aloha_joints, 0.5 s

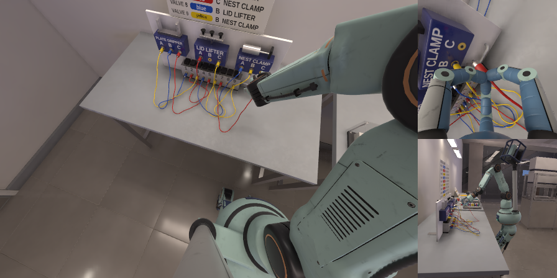R joints -25 17 124 -118 24 -43, 527 162 164, 73 -2 -69, -69 1 -73, 1, tips 0 -8 130, 8 2 133, -8 2 133. Torso joints 285. Base. Head 18 68. Camera 26 228 661, 35 12 -93, 31 -95 0
[-0.435, 0.303, 2.159, -2.067, 0.417, -0.755, 0.01, 0.000, -0.008, 0.130, 0.008, 0.002, 0.133, -0.008, 0.002, 0.133, 0.285, 0.000, 0.000, 0.000, 0.319, 1.189]

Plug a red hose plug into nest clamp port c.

[-0.407, 0.346, 2.091, -2.091, 0.387, -0.765, 0.00, 0.000, -0.003, 0.127, -0.008, -0.004, 0.121, 0.008, -0.004, 0.121, 0.285, 0.000, 0.000, 0.000, 0.316, 1.189]
